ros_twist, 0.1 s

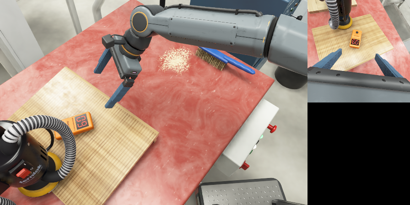R 414 726 1107, -11 53 -84, 96 29 6, 128. Camera -42 619 1732, 53 -7 -85, -8 -100 3

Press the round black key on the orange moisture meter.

twist: {linear: {x: 0.003, y: -0.007, z: 0.006}, angular: {x: 0.00, y: 0.00, z: 0.00}}
gripper: {position: 0.128}
